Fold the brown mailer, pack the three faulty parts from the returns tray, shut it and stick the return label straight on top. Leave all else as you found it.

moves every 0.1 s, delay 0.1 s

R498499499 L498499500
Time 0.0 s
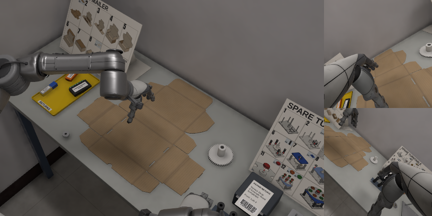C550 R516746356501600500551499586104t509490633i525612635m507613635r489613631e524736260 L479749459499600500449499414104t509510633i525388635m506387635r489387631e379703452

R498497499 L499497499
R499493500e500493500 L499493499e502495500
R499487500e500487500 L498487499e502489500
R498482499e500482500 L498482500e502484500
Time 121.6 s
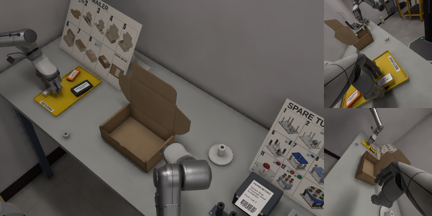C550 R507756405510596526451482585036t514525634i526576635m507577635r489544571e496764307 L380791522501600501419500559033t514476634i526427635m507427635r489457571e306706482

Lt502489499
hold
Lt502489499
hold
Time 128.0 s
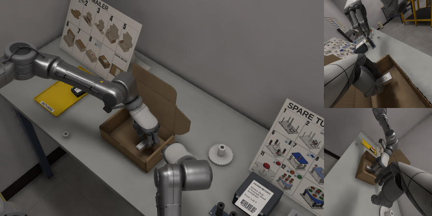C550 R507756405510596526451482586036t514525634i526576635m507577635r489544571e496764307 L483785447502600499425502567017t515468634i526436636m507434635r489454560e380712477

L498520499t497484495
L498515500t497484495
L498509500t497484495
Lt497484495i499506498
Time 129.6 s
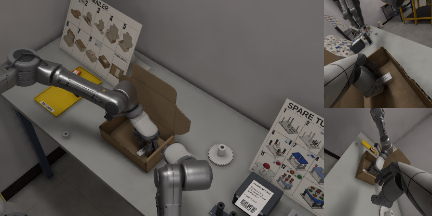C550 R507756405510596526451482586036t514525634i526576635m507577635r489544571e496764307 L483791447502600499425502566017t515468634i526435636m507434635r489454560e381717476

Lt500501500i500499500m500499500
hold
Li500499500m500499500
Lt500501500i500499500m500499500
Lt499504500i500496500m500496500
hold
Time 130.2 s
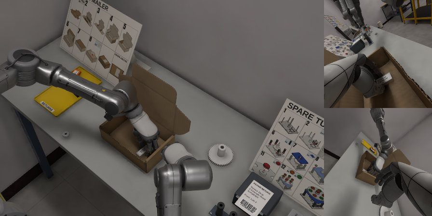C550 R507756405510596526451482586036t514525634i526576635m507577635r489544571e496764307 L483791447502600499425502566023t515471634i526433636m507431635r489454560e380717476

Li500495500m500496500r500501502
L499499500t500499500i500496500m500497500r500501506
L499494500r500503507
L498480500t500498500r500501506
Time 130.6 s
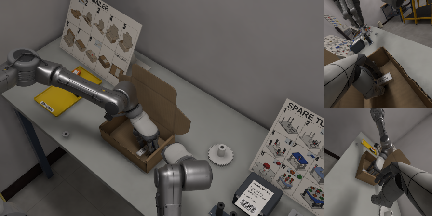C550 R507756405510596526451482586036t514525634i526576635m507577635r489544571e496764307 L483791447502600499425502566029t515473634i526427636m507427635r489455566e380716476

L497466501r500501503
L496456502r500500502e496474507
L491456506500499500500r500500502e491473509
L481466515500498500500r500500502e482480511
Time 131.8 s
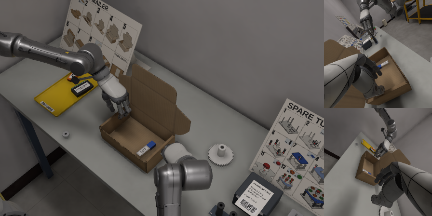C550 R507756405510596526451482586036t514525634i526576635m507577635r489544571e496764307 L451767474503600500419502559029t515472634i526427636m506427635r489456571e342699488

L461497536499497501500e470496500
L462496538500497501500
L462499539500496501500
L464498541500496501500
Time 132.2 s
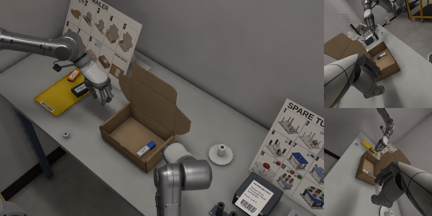C550 R507756405510596526451482585036t514525634i526576635m507577635r489544571e496764307 L432766493503600500415502553029t515472634i526427636m506427635r489456571e328697488

L466499542500497500500
L468500542500497500500e488500498
L469501542500497501500e494499499
L470503543500496501500
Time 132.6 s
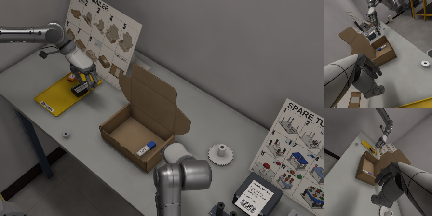C550 R507756405510596526451482586036t514525634i526576635m507577635r489544571e496764307 L417767512503600499413503549029t515472634i526427636m506427635r489456571e321697486

L471503544500496501500
L470502545501497501500
L470502545501497500500
L472502545501496500500e519506504
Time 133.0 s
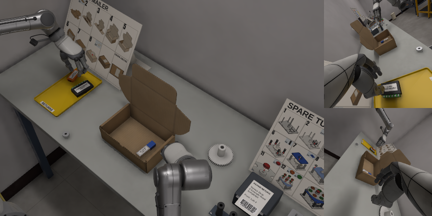C550 R507756405510596526451482586036t514525634i526576635m507577635r489544571e496764307 L404768532503600499411503545029t515472634i526427636m506427635r489456571e321701486

L478502537501497501500
L489500518
L497499504501499501500
hold
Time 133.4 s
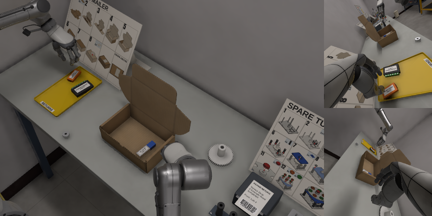C550 R507756406510596526451482586036t514525634i526576635m507577635r489544571e496764307 L398769543503600499409503542029t515472634i526427636m506427635r489456571e325702487

hold
hold
hold
L501499497
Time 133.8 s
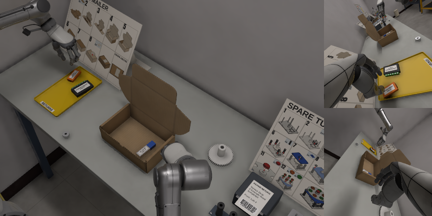C550 R507756405510596526451482586036t514525634i526576635m507577635r489544571e496764307 L398769543502600500409502542029t515472634i526427636m506427635r489456571e325701487

L502499497
hold
L500499498
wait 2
L500510498t499504500i499496500m500496500
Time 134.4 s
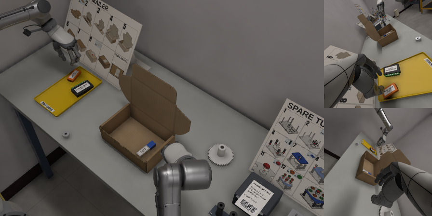C550 R507756405510596526451482586036t514525634i526576635m507577635r489544571e496764307 L399769542502600500409502542029t515472634i526427636m506427635r489456571e325702487

L500526498i499495500m500495500
L500533498500499500500
L500531498
L500524497t500501500
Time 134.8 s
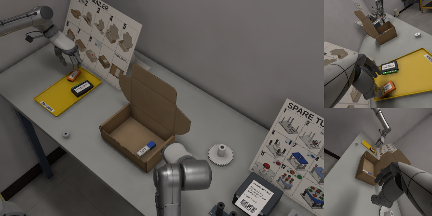C550 R507756405510596526451482586036t514525634i526576635m507577635r489544571e496764307 L399780542502600499409502541038t514476634i525422636m506422636r489456571e328709486

L499518497e510509500
L499514497
L499513498
L501510498
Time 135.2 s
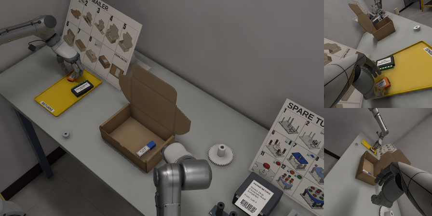C550 R507756405510596526451482586036t514525634i526576635m507577635r489544571e496764307 L399789541502600500409502541038t514476634i525422636m506422636r489456571e330712486

L502506497
L502502496
L503501496
L502501497
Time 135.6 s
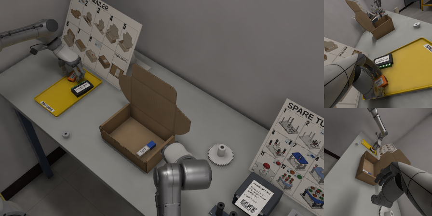C550 R507756405510596526451482586036t514525634i526576635m507577635r489544571e496764307 L400792541502600500409502541039t514477634i525422636m506422636r489456571e331714486

L502502497
L501501498
hold
Lt500499500
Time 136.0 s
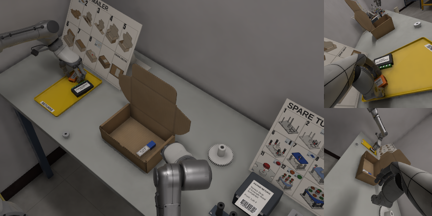C550 R507756405510596526451482586036t514525634i526576635m507577635r489544571e496764307 L400792540502600500409502541039t514477634i525422636m506422636r489456571e331714486

hold
Lt500498500i500502500m500501500
Lt501495500i500505500m500505500
L500500498i500506500
L500499498t501494500i500506500m500505500
Lt501495500i500506500m500505500
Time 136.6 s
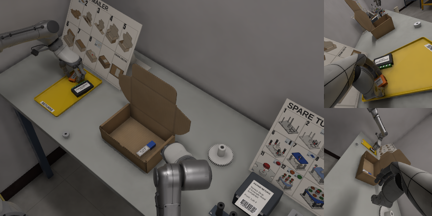C550 R507756405510596526451482586036t514525634i526576635m507577635r489544571e496764307 L400792540502600500409502541032t514475634i525427636m506426636r489456571e331714486

Lt500499500i500501500m500505500
Lm500506499
Lt501493499i500505499m500502499
L500491499t502485497i499509498m500504498r500500498
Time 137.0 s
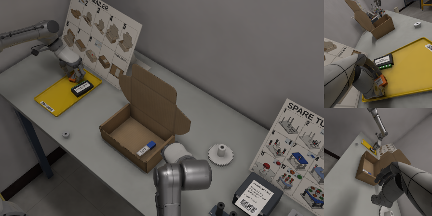C550 R507756405510596526451482586036t514525634i526576635m507577635r489544571e496764307 L401792540502600500409502541029t514475635i526429636m507430636r489456571e331714486

L501478498t502478495i499512497m500507497r500500497
L502465497t502478494m500508496r500500497
L502458495500499500500t502478494i498512496m500509496r500500497e492477503
L507462487500498500500t502479494r500500497e488476501
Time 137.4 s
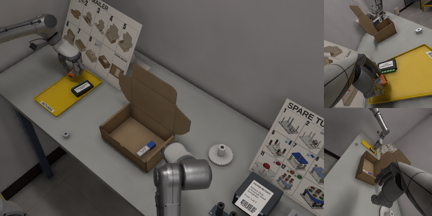C550 R507756405510596526451482586036t514525634i526576635m507577635r489544571e496764307 L402777539502600500408502540027t515473634i526430636m507430635r489456567e326706487

L515473475500496500500t502479495r500500497
L522483465500495500500t502479494r500499497
L526488458499494499500t502479494i499512497r500499497
L528491454499493499500t502479494m499509497r500499497e492487499
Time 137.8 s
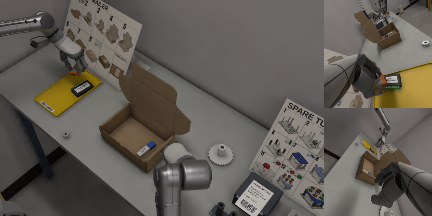C550 R507756405510596526451482586036t514525634i526576635m507577635r489544571e496764307 L412771523502600500405502532027t515473634i526430636m507430635r489455563e319699486

L528492453500493499500t502479494r500499497
L527493454500493499500t502479495
L526495456500493499500t502479494r500499499
L527496457500493499500t502479494
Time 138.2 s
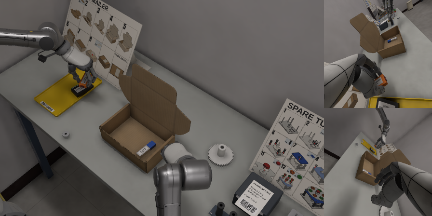C550 R507756405510596526451482586036t514525634i526576635m507577635r489544571e496764307 L422769506502600501403502523027t515473635i526430636m507430635r489454561e318694486

L530495459499493500500t502479494
L533495461499493500500t502479494
L534498462500493499500t502479494
Re499500502 L535498464500493499500t502479494e528511503
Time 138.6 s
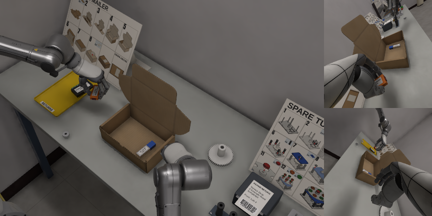C550 R507756405510596526451482586036t514525634i526576635m507577635r489544571e496764307 L437767489502600500401501512027t515473634i526430636m507430635r489454561e325695487

L536498466500493499500t502479494
L539499467500493499500t502479494
L541500468500492499500t502479494
L542500469501492500500t503479494
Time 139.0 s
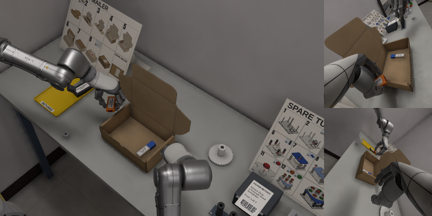C550 R507756405510596526451482586036t514525634i526576635m507577635r489544571e496764307 L457767473502600500400502500027t515473634i526430636m507430635r489454561e341703488

L541501469501493500500t503479494
L528501478500495499500t503479494
L510500491t503479494
hold
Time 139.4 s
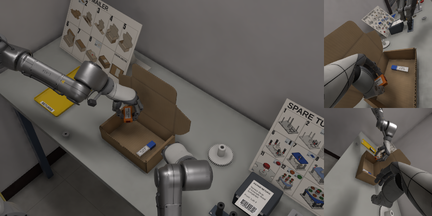C550 R507756405510596526451482586036t514525634i526576635m507577635r489544571e496764307 L467768466502600501400502494027t515473634i526430636m507430635r489454561e354709486

L497499501
hold
hold
hold
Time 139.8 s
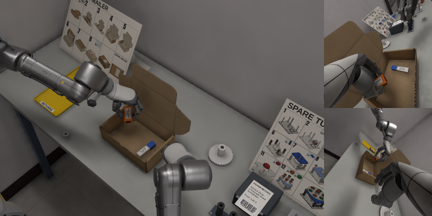C550 R507756405510596526451482586036t514525634i526576635m507577635r489544571e496764307 L466768466502600501400502494027t515473634i526430636m507430635r489454561e354709486

L498499501
hold
hold
hold
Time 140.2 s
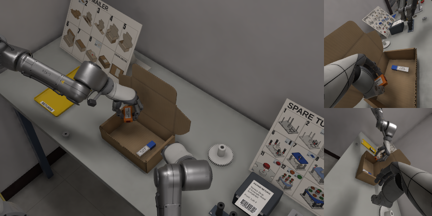C550 R507756405510596526451482586036t514525634i526576635m507577635r489544571e496764307 L466768466502600501400502494027t515473634i526430636m507430635r489454561e354709486

L496516502e500507499
L494531504500501500500
L495536503
L497534500
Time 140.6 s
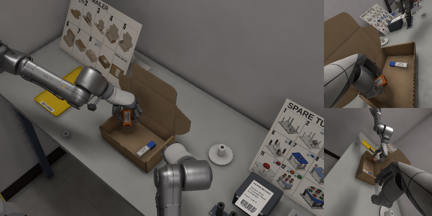C550 R507756405510596526451482586036t514525634i526576635m507577635r489544571e496764307 L465779468502600500400502495027t515473634i526430636m507430635r489454561e353715485

L497531499
L498525498
L498519499
L499514500
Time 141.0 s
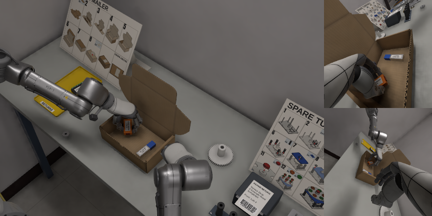C550 R507756405510596526451482586036t514525634i526576635m507577635r489544571e496764307 L464791467502600500400502495027t515473634i526430636m507430635r489454561e352723483

L499508500
hold
L499499499
hold
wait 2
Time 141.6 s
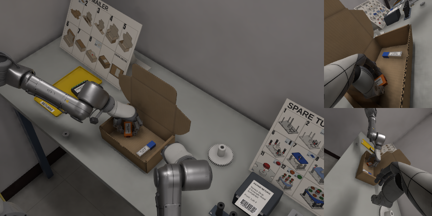C550 R507756405510596526451482586036t514525634i526576635m507577635r489544571e496764307 L464793467502600500400502495027t515473634i526430636m507430636r489454561e353725482

Lt502489498i499507499m500505499
Lt500501500i500501500m500501500
Li500499500m500499500
hold
Lt500499500i500499500m500499500
Lt500501500i500499500m500499500
Lt499504500i500494500m500495500
Lt499504499i499494499r500502505
Lt500503499i499496499r500503507
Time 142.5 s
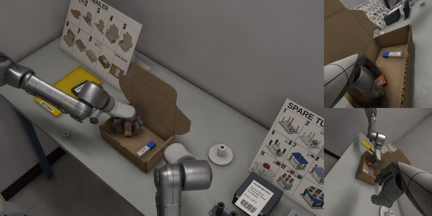C550 R507756405510596526451482586036t514525634i526576635m507577635r489544571e496764307 L465793467502600500400502495035t514477635i526425636m507426636r489454561e353725482

Lt500500499r500503507
L499494499t500498500r500500506
L499484499t500497501i500501500
L499474499e502481505
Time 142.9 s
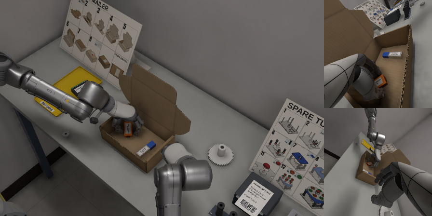C550 R507756405510596526451482586036t514525634i526576635m507577635r489544571e496764307 L465790467502600501400502495038t514477634i526423635m507423636r489456570e352723483

L499468499t500498500r500500501e502476506
L499463499
L499461499
L499469499
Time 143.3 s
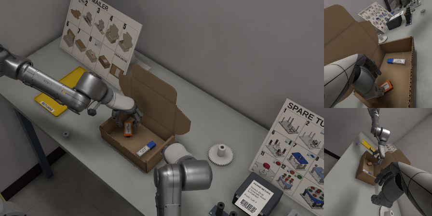C550 R507756405510596526451482586036t514525634i526576635m507577635r489544571e496764307 L465776467502600501400502495035t514475634i526424635m507423636r489456571e352712486

L499486499
hold
hold
L499499499
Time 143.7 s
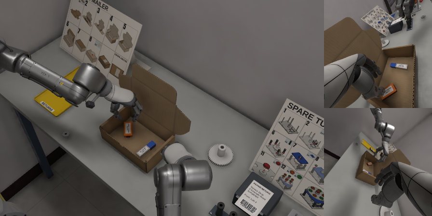C550 R507756405510596526451482586036t514525634i526576635m507577635r489544571e496764307 L465771467502600501400502495035t514475634i526424635m507423636r489456571e352710486

hold
hold
L499498499
hold
hold
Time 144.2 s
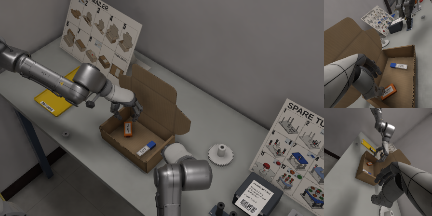C550 R507756405510596526451482586036t514525634i526576635m507577635r489544571e496764307 L465771467502600500400502495035t514475634i526424635m507423636r489456571e352710486

hold
L481497513500494500500t499503500i500496500m500497500
L464494526500489500500t499507500i500493500m500493500
L456493531500488500500t498510500i500490500m500490500e459493503
L456494531500488500500t498511500i500490500m500489500e460491501
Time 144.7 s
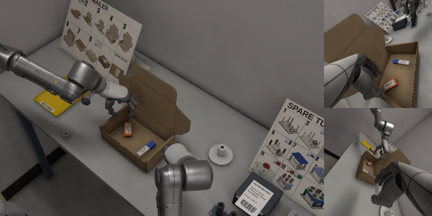C550 R507756405510596526451482585036t514525634i526576635m507577635r489544571e496764307 L455769474502600501401502484045t514479634i526418635m507419636r489456571e339708487

L459495532500487500500t498511500i500489500m500489500e461492499
L461495532500487500500t498511500i500489500m500489500e464490498
L461497534500488501500t498511500i500489500m500489500
L463498536500488501500t498511500i500489500m500489500
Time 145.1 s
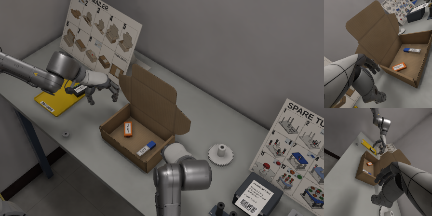C550 R507756405510596526451482586036t514525634i526576635m507577635r489544571e496764307 L435767491502600501407502463076t511495634i526403636m507403636r489456571e321704486

L466499539501488500500t499509500i500491500m500491500
L469500541501488500500
L471503543500488500500
L474504544500488500500
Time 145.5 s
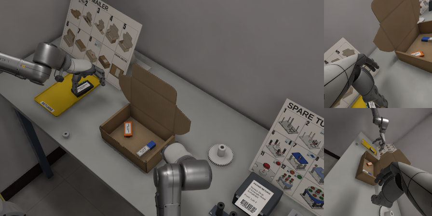C550 R507756405510596526451482586036t514525634i526576635m507577635r489544571e496764307 L421768509502600501415502447094t510504634i526394636m507394636r489456571e311701484

L474504543500487501500e493497498
L474503540501488501500e494497498
L483501524501493500500e497499499
L494500507
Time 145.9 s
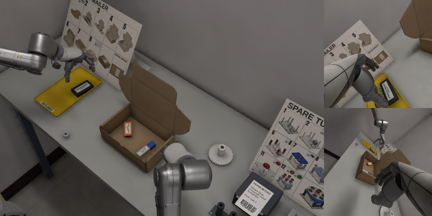C550 R507756405510596526451482586036t514525634i526576635m507577635r489544571e496764307 L411769525501600501424502435094t510504634i526394636m507394636r489456571e307700483

hold
hold
L500499498
hold
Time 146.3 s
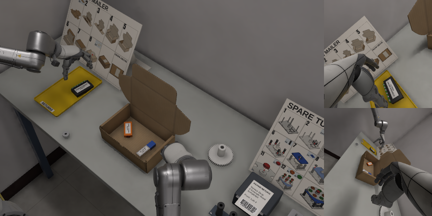C550 R507756405510596526451482586036t514525634i526576635m507577635r489544571e496764307 L411770525501600502425502434094t510504634i526394636m507394636r489456571e307700483

hold
L500499498
hold
hold
hold
